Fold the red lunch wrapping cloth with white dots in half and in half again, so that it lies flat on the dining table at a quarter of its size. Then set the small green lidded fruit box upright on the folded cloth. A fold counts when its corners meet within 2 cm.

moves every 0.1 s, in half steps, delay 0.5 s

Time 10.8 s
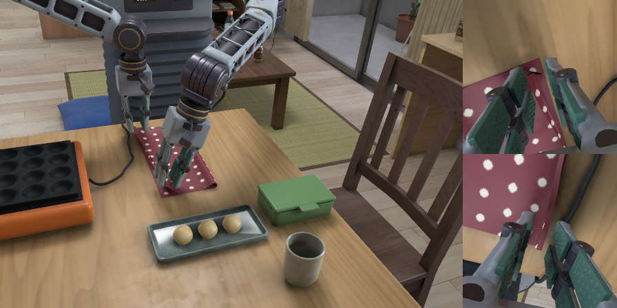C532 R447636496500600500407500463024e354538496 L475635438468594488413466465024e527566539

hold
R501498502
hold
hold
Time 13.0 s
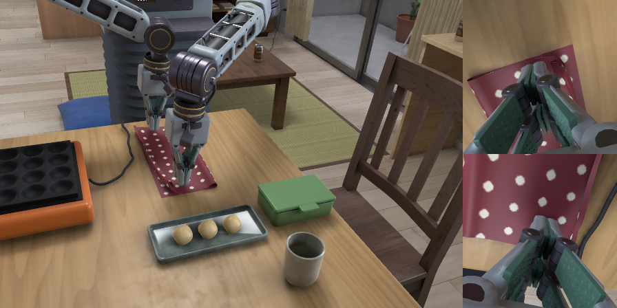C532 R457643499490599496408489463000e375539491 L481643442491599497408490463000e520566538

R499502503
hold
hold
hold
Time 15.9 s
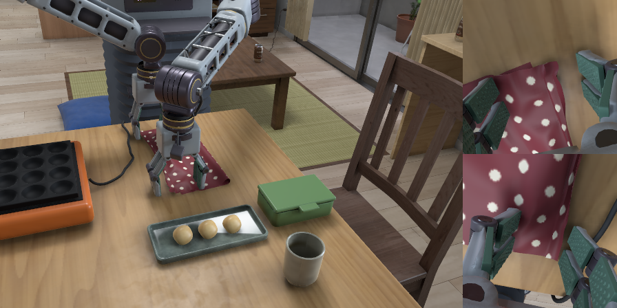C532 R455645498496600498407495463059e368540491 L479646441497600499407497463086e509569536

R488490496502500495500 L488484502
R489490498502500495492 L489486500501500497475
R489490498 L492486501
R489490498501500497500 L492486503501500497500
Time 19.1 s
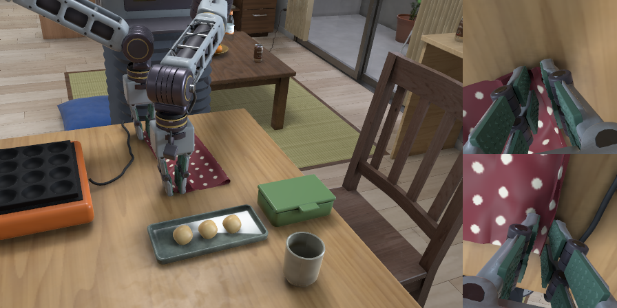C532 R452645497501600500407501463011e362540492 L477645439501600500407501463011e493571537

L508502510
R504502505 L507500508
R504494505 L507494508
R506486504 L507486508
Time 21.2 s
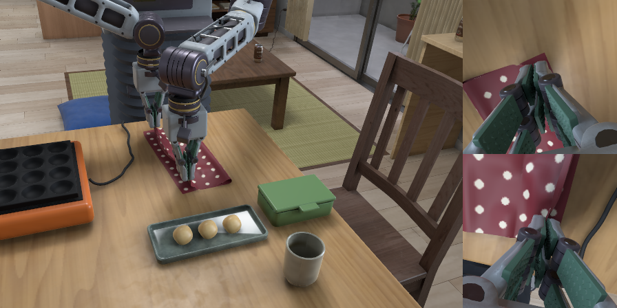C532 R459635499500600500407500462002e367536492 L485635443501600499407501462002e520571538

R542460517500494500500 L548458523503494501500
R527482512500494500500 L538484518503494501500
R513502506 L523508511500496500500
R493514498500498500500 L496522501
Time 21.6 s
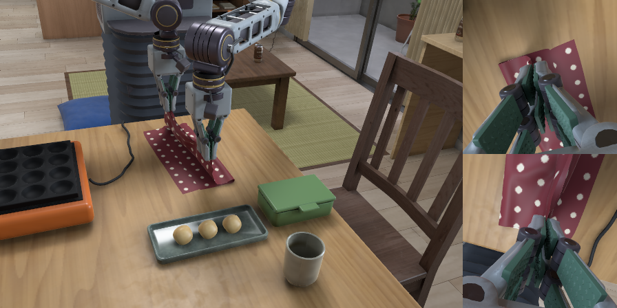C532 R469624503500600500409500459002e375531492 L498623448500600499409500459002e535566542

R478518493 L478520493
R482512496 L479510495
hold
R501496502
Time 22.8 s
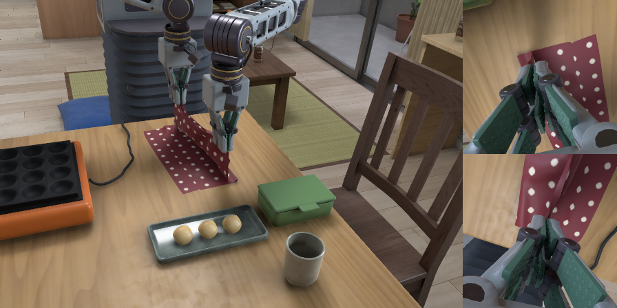C532 R473623504500600500411500455002e379531492 L503622450500600500411500455002e540567544

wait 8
R483508495 L484506497
R466518489 L467518490
R457532485 L454532484
R452544485 L454542482
R457548485 L454546484
R459546487e470518500 L457546485
R464542487e475516500 L462542488
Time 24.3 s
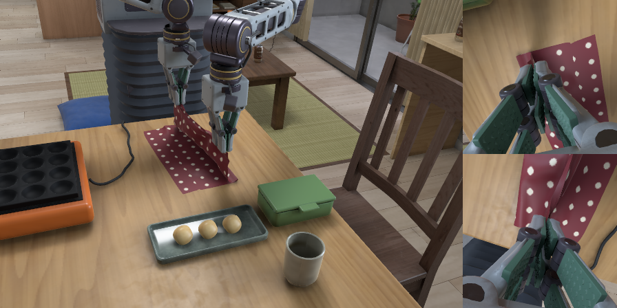C532 R471624503500600500411500455002e375532492 L501624449500600500411500455002e536568543

R469536490500500500500e481516500 L470536492
R476530493 L476528493
R483522495 L483522495
R491510499 L492512501
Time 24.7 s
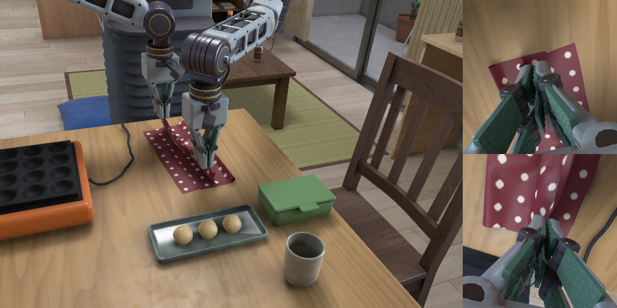C532 R461634500500600500411500455002e368537492 L490634445500600501411500455002e523572539

hold
hold
hold
hold
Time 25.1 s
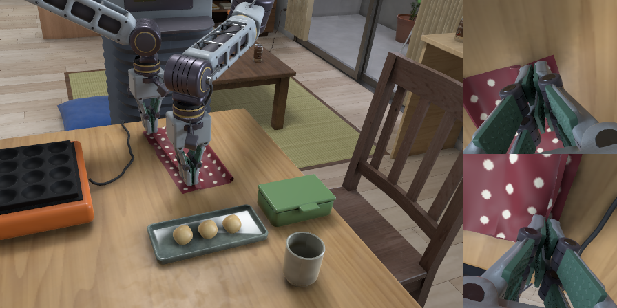C532 R454643497500600500411500455002e364540492 L484642442500600500411500455002e514574538

R498498501 L499496503
R496498499500500500512 L496496501500500500512
R493496498 L494494502
R493492498500500500518 L494492502500498500514
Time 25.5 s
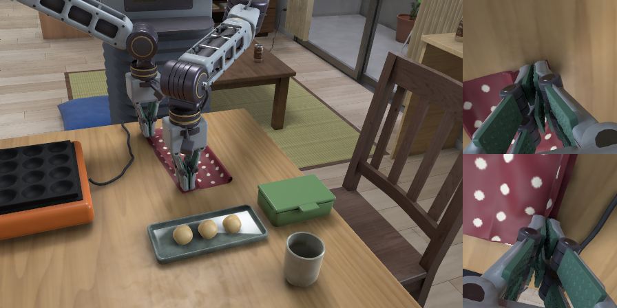C532 R454644497500600500411500455002e364540492 L483643442500600500411500455002e514574538

R494488500 L492488503
R496484499 L494484502
R498474501 L499474503
R499464503500500500504 L500462506498500501504
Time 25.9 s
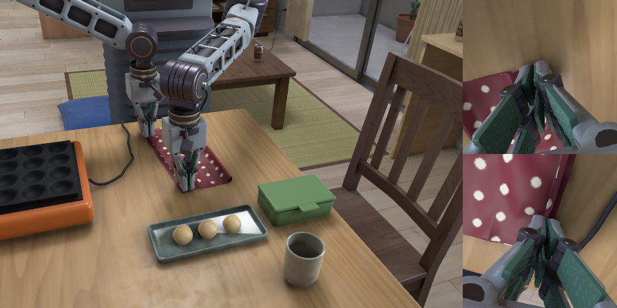C532 R453644496500600500411500455005e362540492 L482643441500600500411500455012e512574538

R501452504 L503450508
R503446503 L504444505e504472494
R503448503 L504448505
R503460503 L502458506
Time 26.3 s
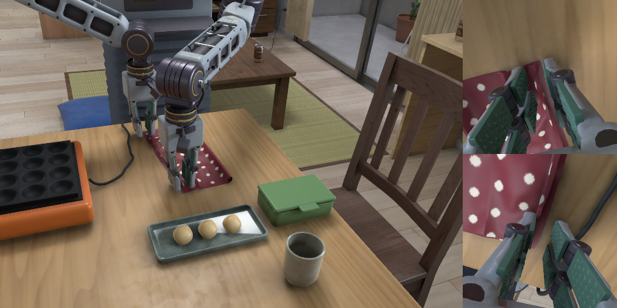C532 R451641496500600500411500455020e360539493 L481641441500600501411500455020e510572537

R503476501 L502476506
L501490504
hold
hold
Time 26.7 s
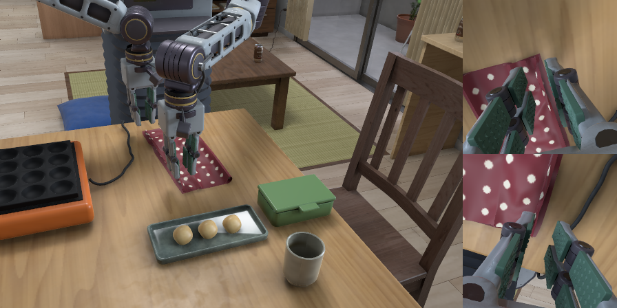C532 R451631496500600500411500455024e357535495 L481631441500600499411500455024e515568537

R511498477500526500503e516496497 L514496510500524500503
R521498450500554500507 L526498514500546500506
R528498439500564500500 L534500513500552500500
R526498442500564500503 L532498512500552500503
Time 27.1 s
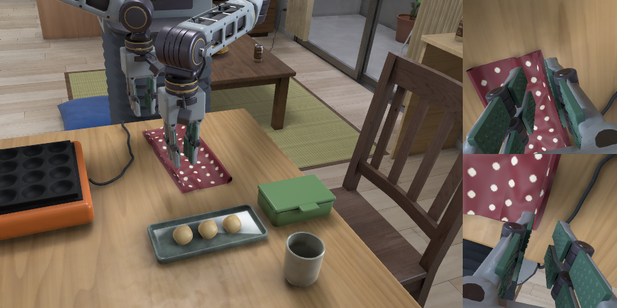C532 R452627496500600500411500455024e357534495 L481627441500600500411500455024e515566537

R524498441500564500500 L531496515500552500500
R524496441500564500503 L529498515500554500500
R526496442499562498500e537502491 L531498515500552500500e523496505
R526498440497564499504 L531498515500552500505
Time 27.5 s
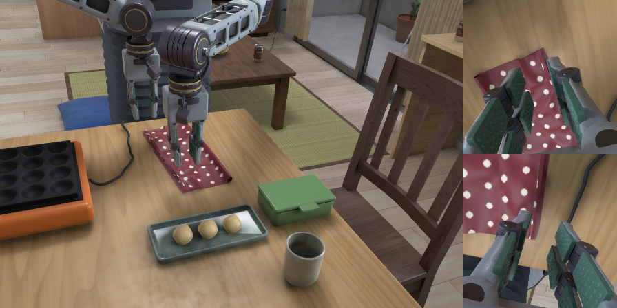C532 R455627489500600501402501480031e361534494 L485627442500600500403500476030e521567538

R526498440498564501500 L532496514500552500500
R524498443500562500503 L531500515501552502503
R526498442499562498500 L530498513501552502500
R530498441499562498500 L528498513500554500500
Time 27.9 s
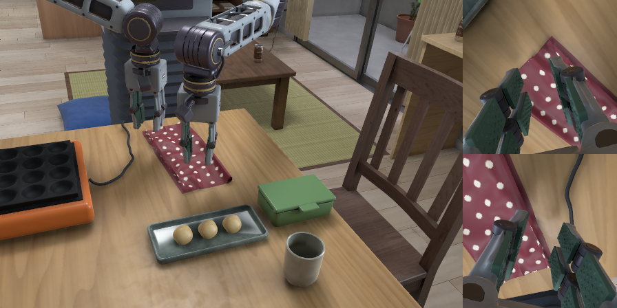C532 R460627475501600502404500529037e367534493 L492627445500600500401500517033e529568540

R538502440500546500500 L525498512500554500503
R547504439498528501500 L525500510500550500505e509496501
R555508440497514499500 L527502510500544500500
R557510446 L529504511500536500500
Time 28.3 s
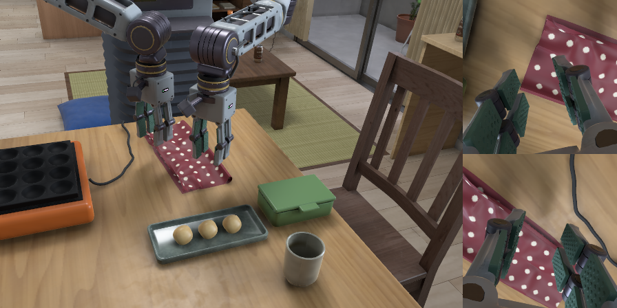C532 R466628461501600502429500571045e375536491 L499628447500600500416500554041e536568542

R549508458 L530510508500520500500
R537504468 L525516504
R520500485 L514510504
hold
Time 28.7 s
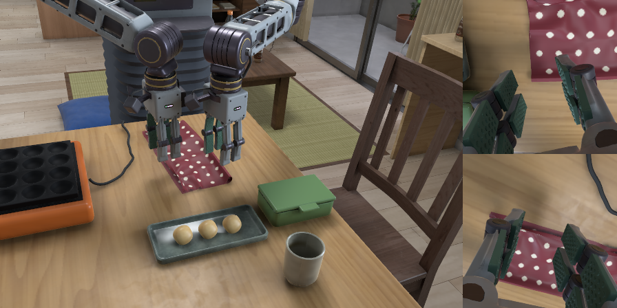C532 R475629447502600502455499589045e389541490 L504628449500600500443500582046e540567544

L499496503
hold
hold
L501498502500502500500
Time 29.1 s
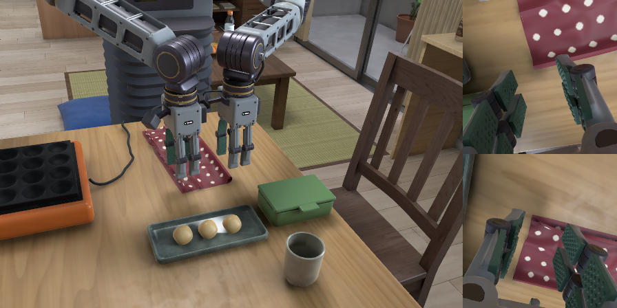C532 R484631438502600502455499589045e401546490 L510631450500600500454500589046e543569546

R498498501
hold
hold
hold
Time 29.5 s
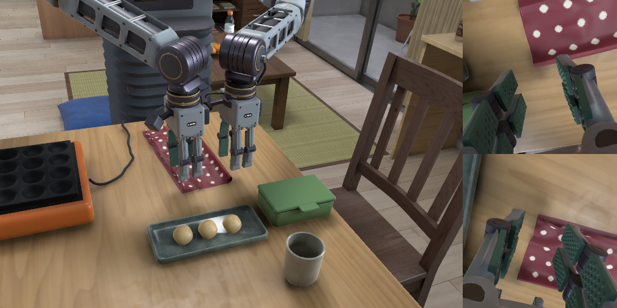C532 R485631438503600501455500589045e400546490 L510631450500600500454500589046e543569546

R498522507500500500483 L498520507500500500482
R500546511 L497544510
R500552511 L499552509
R500544506 L499546509
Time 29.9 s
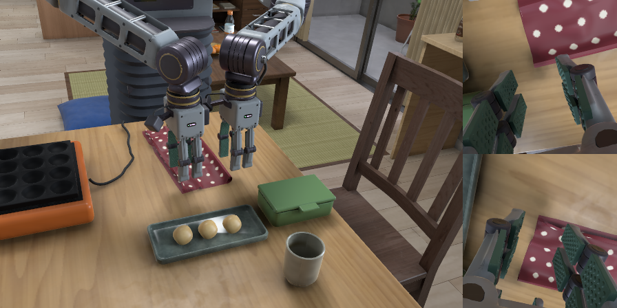C532 R484632438503600501455500589045e400546490 L510632450500600500455500589046e543569546

R498536505 L500536506
R499528504 L499526504
R499514503 L499512503
L501510502
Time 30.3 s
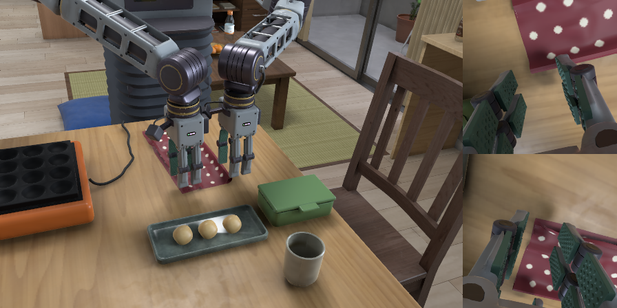C532 R485640439503600502455500589028e401550490 L510640451500600500455500589046e542573546

hold
hold
hold
hold
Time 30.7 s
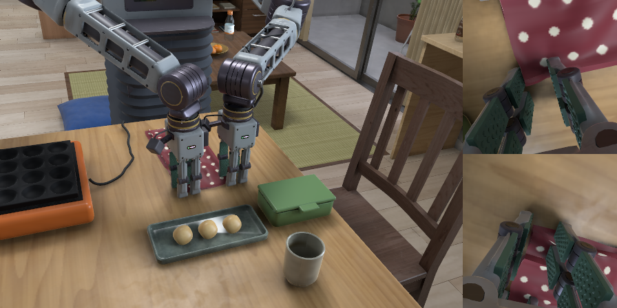C532 R484645439503600501455500589028e402553490 L510645451500600500455500589028e542576547

R498510505498500501493 L499510504499498498493e497496499
R496510508498500501486 L498508507499498498490e499498498
R495510510e502502499 L498508507499500498490
R496508508499500498491 L499508509499500498491
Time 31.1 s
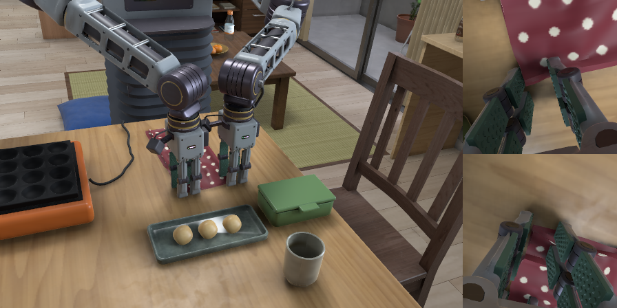C532 R484645439502600502455500589028e403553490 L510645451499600500455499589028e541576546

R496508508499500498493 L497506510499500498492
R494506508500498500495 L497504510
R494504508 L497504510501500497495
R494502508500500500500 L497502510
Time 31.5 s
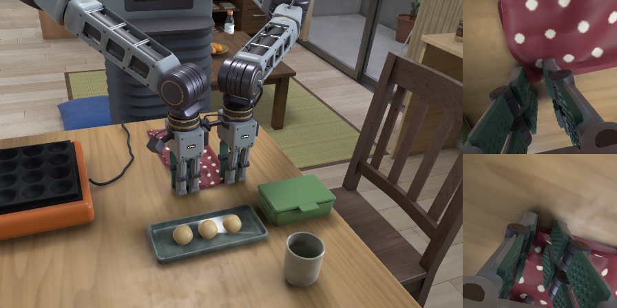C532 R484645440502600501455500589014e402552490 L509645452499600500455500589016e542575547

R494502508
R496500508 L498498507500500500500
R496492508 L498490507
R496482508 L498482507
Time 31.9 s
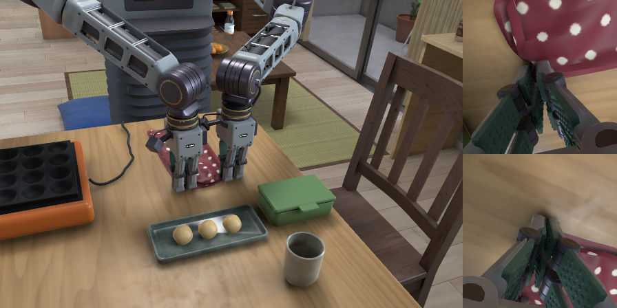C532 R484645441502600501454500589002e401552490 L509645453500600500455500589002e544575547

R494472508 L495470510
R494466513 L494466513
R493464515 L493466515
R493466517 L493468517
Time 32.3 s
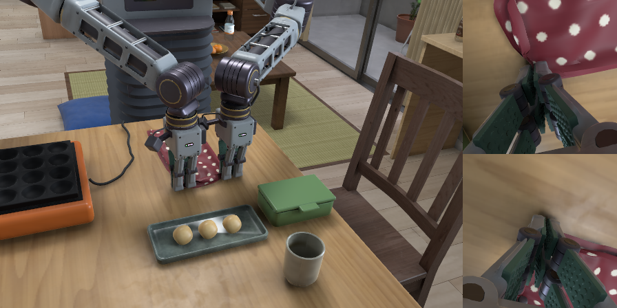C532 R483645442502600501455500589002e399551490 L508645454500600500455500589002e545575548

R495480510 L496478512
R497492503
hold
hold
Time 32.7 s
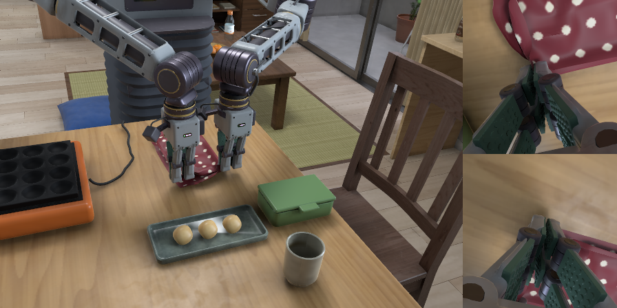C532 R482639444502600501455500589002e396546489 L507639456500600500455500589002e547573549

hold
hold
R499496504 L499496503
L498496501
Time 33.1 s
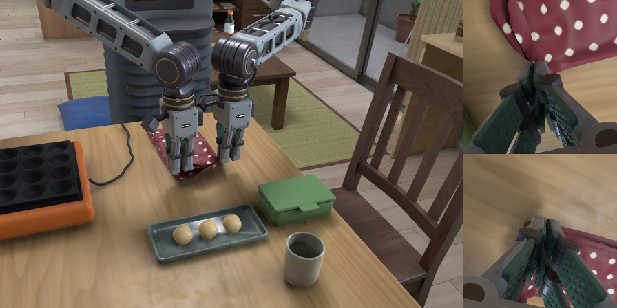C532 R481637445502600501455500589002e395545489 L507636457500600500455500589002e548572550

hold
hold
hold
hold
hold
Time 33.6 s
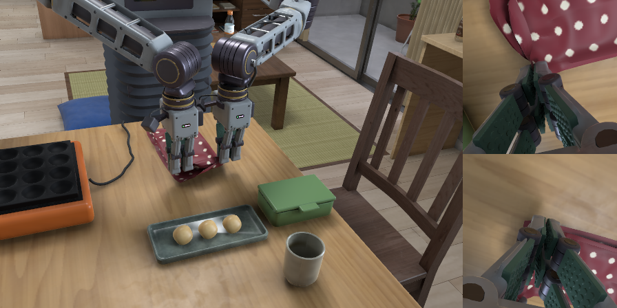C532 R481637446502600501455500589002e395545489 L507636457500600500455500589002e548572549

R503500497500500500508
R505504490500500500524
R509506488
R511506488500500500523
R514504491
R513500493
R508498497
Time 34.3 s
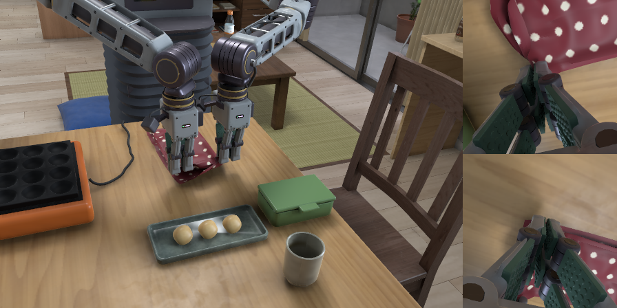C532 R482637445502600502455500589009e396546489 L507636457500600500455500589002e548572549

hold
hold
hold
hold
